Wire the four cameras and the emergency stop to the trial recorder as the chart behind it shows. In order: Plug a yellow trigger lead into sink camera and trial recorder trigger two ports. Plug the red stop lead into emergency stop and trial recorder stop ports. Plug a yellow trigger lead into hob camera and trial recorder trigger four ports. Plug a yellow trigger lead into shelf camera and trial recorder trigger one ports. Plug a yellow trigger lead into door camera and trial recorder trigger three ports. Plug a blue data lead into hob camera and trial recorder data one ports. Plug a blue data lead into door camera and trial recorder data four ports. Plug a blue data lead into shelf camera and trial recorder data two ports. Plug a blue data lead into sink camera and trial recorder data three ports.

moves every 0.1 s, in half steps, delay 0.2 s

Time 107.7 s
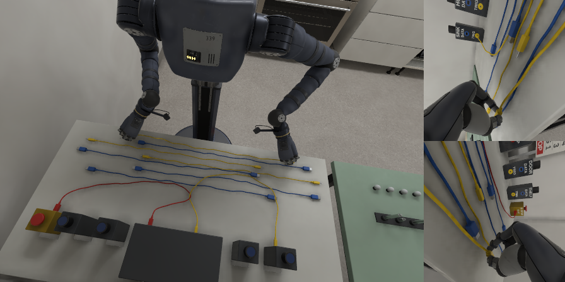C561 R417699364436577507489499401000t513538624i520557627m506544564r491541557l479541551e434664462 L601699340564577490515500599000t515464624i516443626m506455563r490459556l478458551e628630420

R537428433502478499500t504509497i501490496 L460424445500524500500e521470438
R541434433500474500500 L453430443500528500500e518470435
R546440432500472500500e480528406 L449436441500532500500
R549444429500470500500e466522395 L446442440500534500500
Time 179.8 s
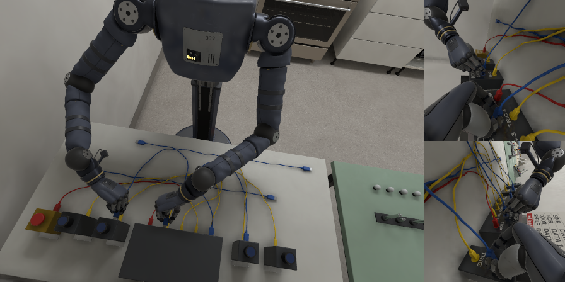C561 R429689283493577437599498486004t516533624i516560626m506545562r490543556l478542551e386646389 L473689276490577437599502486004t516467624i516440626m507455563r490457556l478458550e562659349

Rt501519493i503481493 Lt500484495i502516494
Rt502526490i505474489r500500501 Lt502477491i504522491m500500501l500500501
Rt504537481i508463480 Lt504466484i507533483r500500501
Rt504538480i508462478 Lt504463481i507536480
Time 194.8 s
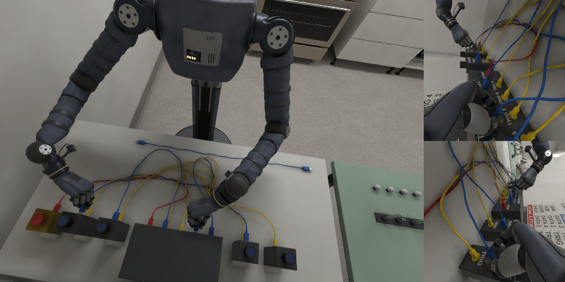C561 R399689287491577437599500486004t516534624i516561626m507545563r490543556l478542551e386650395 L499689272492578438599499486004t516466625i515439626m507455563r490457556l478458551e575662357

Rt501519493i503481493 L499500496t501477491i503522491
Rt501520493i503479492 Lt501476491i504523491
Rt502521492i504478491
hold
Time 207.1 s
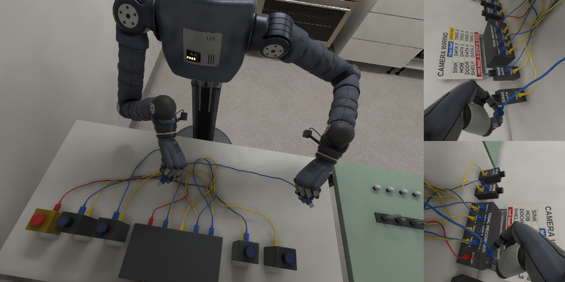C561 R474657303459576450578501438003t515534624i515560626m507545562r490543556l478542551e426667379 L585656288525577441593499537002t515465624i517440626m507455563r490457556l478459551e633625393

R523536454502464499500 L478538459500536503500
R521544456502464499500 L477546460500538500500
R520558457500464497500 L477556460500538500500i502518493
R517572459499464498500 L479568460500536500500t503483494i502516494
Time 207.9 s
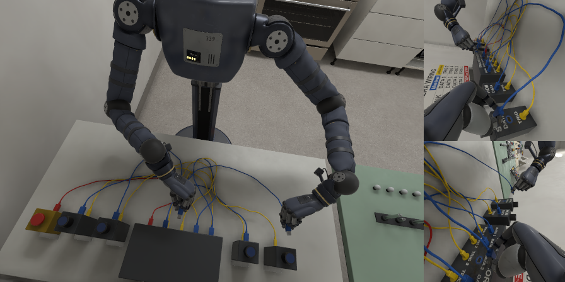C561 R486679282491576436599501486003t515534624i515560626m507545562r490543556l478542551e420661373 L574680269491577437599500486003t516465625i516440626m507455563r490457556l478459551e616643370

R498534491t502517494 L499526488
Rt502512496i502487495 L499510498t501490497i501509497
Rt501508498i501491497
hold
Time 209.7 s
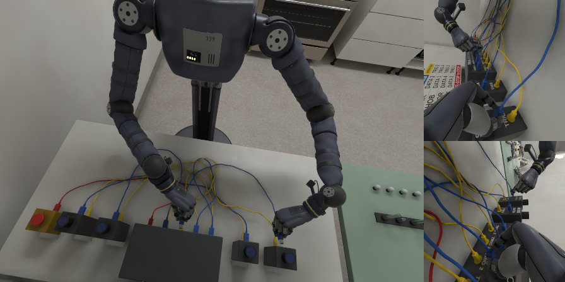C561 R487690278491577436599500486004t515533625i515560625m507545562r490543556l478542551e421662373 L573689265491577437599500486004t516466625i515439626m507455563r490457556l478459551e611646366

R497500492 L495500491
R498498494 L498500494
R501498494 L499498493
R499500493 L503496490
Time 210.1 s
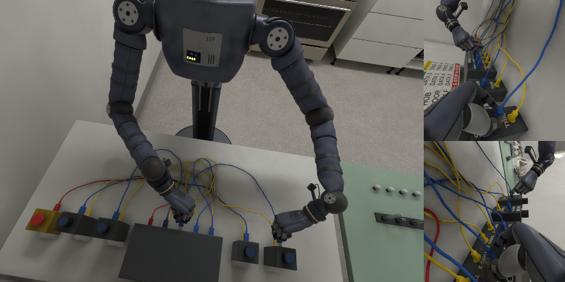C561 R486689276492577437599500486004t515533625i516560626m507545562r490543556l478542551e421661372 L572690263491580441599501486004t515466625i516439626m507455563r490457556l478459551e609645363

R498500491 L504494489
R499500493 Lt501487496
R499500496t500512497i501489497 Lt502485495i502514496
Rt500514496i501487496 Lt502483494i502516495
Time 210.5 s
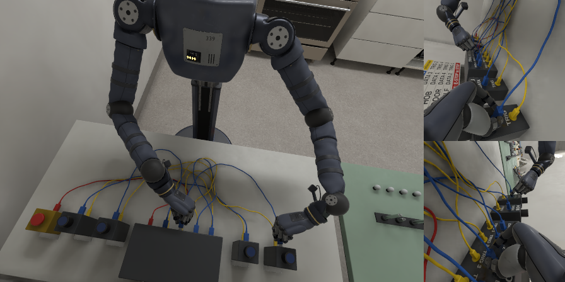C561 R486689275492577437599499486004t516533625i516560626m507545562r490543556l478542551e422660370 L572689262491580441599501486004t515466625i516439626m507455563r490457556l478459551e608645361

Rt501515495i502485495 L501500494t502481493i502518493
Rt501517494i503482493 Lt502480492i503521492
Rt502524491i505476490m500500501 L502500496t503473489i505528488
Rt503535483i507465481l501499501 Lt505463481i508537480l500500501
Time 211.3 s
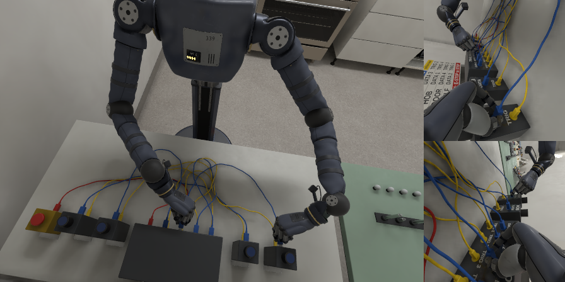C561 R486689275492577437599499486002t516535624i516560625m507545563r490543556l478541551e422660370 L572689261491580441599501486002t516464624i516439626m507455563r490457556l478459551e608645360

R495500491 L503500490
R493500488500496500500 L502502486500504500500
R492500483500492500500 L501502482499508498500
R491502482500492500500 L501502479499508498500
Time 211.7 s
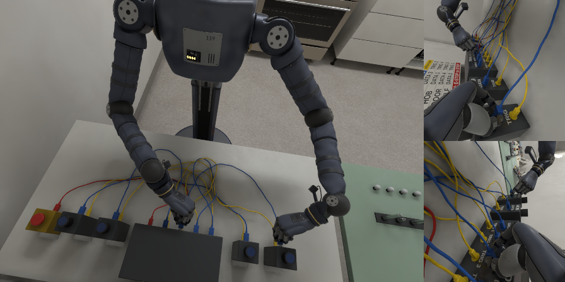C561 R486689274492577437599499487002t516535624i516560626m507545563r490543556l478542551e422659369 L573689261491580441599501485002t516464624i516439626m507455563r490457556l478459551e607645359

R490502480500492500500 L501500479500508500500
R490502477498492501500 L502500476500508500500
R490504475497494500500 L502502473497506500500
R488504471499496498500t501536481 L502504470497502500500
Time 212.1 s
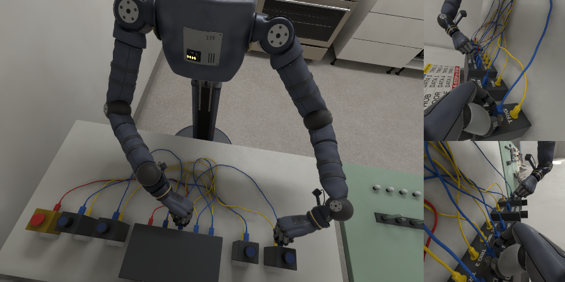C561 R485688273496578437600499494002t517535624i516560626m507545563r490543556l478542551e421657367 L573689260487581443598501478002t517463624i516439626m507455563r490457556l478459551e605643355

R488504469 L501504469
R490504470498502501500t502536481 Lt501465481i507539478l500500499
Lt502465481
hold
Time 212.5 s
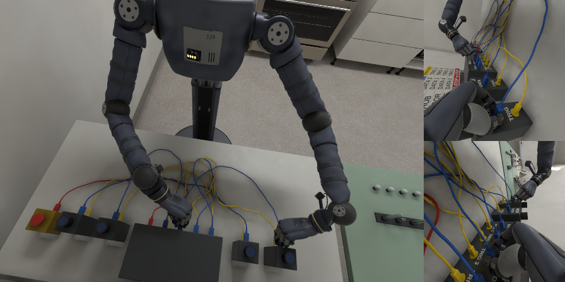C561 R485689272499578437600499497001t518536624i516561626m507545563r490543556l478542551e421656366 L573689258485581443597501476001t519462624i516438626m507455563r490457556l478459551e603643353

R491504479 L500502480
R495502484 L499502486
R497502487 L497502490
R496502488 L497502490
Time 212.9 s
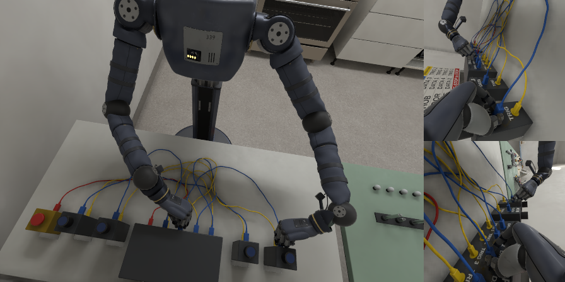C561 R485689272498578437600499497001t518536624i516561626m507545563r490543556l478542551e421656366 L573689258485581443597500476001t519462624i516438626m507455563r490457556l478459551e603643353

R496502488
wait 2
R496502488t501525490i504474489 L498502491t500476489i504528488
R497502490t500506498i501493498 Lt500494498i501507498
R498502491t500499500i499501500 L499502493t500501500i500499500
R498504494t500498500i499502500 L501502494t500502500i499497500
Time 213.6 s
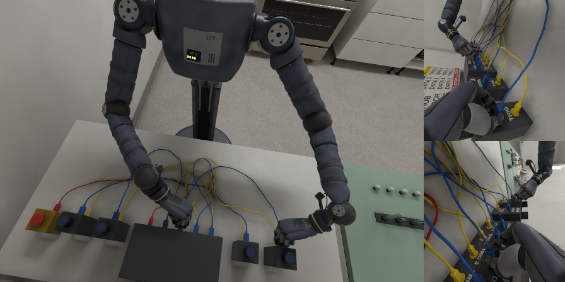C561 R485689272498577437600500496002t518536624i517561626m507545563r490543556l478542551e420657366 L573689258486580442597500476002t519463624i516438626m507455563r490457556l478459551e604643354

Rt499497500i499503500 Lt500503500i500497500
R500502497t499494500i500504500m500500501r500500501l500500501 Lt499506500i499496500m500500501r500500501l500500501
Rt498491500i499508499m500498504r500497503l500498504 Lt497511500i499493499m500501505r500502504l501501503
R501494504i499505499m500499504r500498506l500499503 L500496503t495513500i499494499m500502507r500501503l501503504
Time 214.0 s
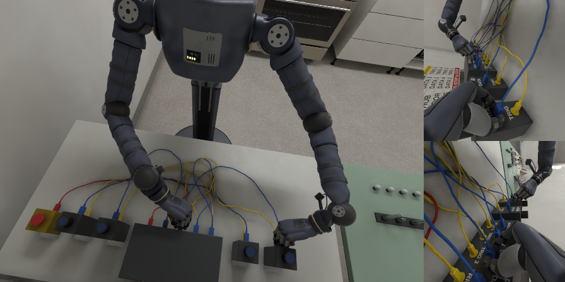C561 R485689271498577437600500496007t518533624i516565626m507545563r490543556l478542551e420657367 L573689257486580442597500476006t520466624i516434626m507455563r490457556l478459551e604643354

R501482512t498495500i500502499m500498508r500499504l500499504 L502482509t495512500i500499499m500502508r500502506l500501504
R503466520t498498500i500499500m499500506r500500503 L505464519t495508501m499500506l500501503
R504448535m499500506r500500502l501498504 L505446536t496504501i500502500m499499504r500500504
R506434551m500500502r500500502 L508436552t500498500m500499502r500500502l501500502
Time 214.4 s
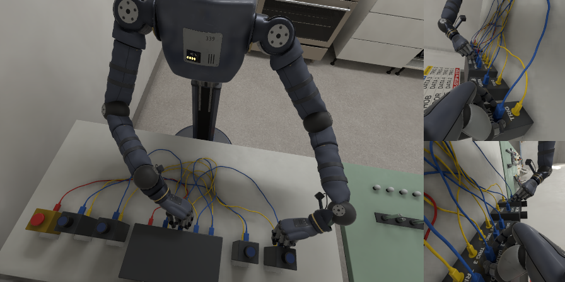C561 R485686272498577436600499496016t516525624i515570625m507543570r490541561l478541555e419657367 L573686259486580442597500477020t515478624i515429625m507458571r490459561l478461555e607643356

R509430564m500501502r500500502l501499503 L509430564t501495500m500500502r500500502e559470553
R511434570r500500502e486506518 L510432571m500500501r500500502l501500502
R510442568r500500502 L511440570r500500502l500500502
R509452564r500500502l500500501 L509452564
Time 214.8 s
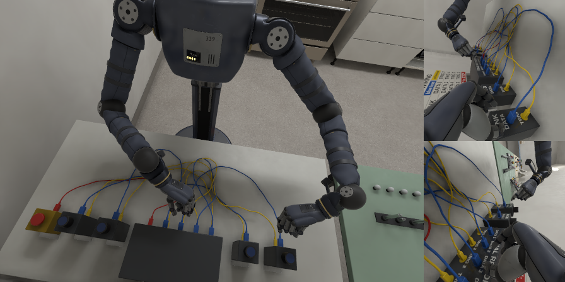C561 R487674282498577436600499496017t515524624i515570625m506543573r490541563l479539558e415657370 L575674268486580442597500477020t514478624i515430625m506457573r490459564l479461557e616639365

R506464551 L506464551r500501501l500500501
R505476536 L503476536
R502488519 L501488517
L501496504
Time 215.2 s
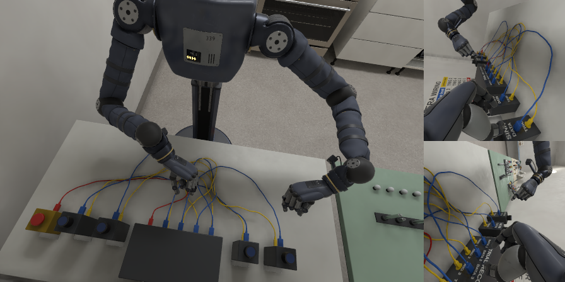C561 R489663296498577436600499496017t515524624i515570625m506544574r490541566l478539559e413658373 L577663282486580442597500477017t515476624i515430625m506457574r490459566l478461559e626631377

hold
hold
hold
hold
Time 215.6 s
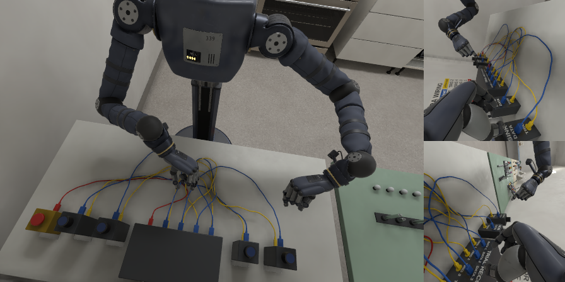C561 R489662298498577436600500496017t515524624i515570625m506544574r490541566l478539560e412658373 L577661285486580442597500476017t515476624i515430625m506457574r490460566l479461559e628629379

hold
hold
hold
hold
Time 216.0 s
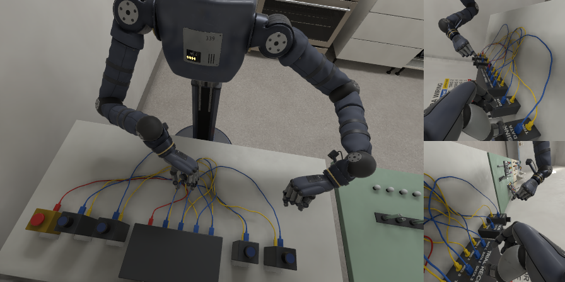C561 R489662298498577436600500496017t515524624i515570625m506544574r490541566l478539560e412658373 L577661285486580442597500476017t515476624i515430625m506457574r490460566l479461559e628629379

hold
hold
L500500500
hold
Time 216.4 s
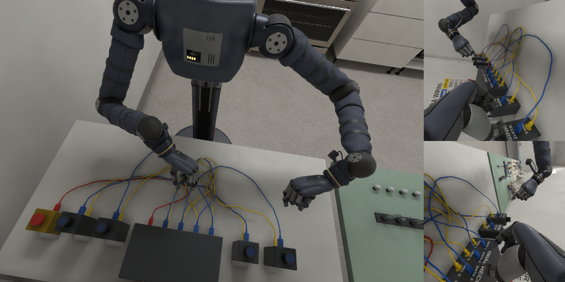C561 R489662298498577436600499496017t515524624i515570625m506544574r490541566l478539560e412658373 L577661285486580442597500476017t515476624i515430625m506457574r490460566l479461559e628629379

hold
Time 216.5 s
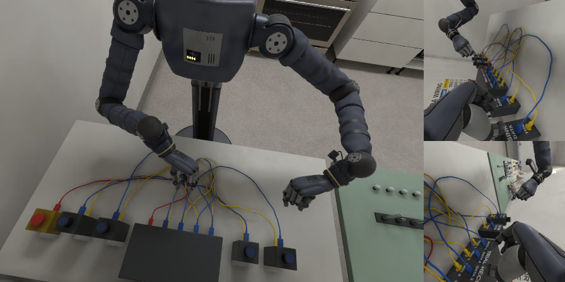C561 R489662298498577436600499496017t515524624i515570625m506544574r490541566l478539560e412658373 L577661285486580442597500476017t515476624i515430625m506457574r490460566l479461559e628629379

hold
hold
R500500500
done
